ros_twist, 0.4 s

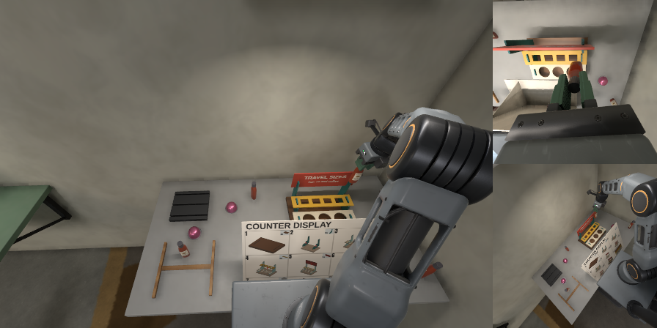R 505 -254 1081, 24 4 -97, 17 -99 0, 18. Base. Camera 19 164 1620, 68 -2 -73, -3 -100 0

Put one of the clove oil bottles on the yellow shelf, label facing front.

twist: {linear: {x: -0.014, y: 0.033, z: -0.198}, angular: {x: -0.03, y: 0.01, z: -0.06}}
gripper: {position: 0.000}
cmd_vel: {linear: {x: 0.000, y: 0.000}, angular: {z: 0.000}}
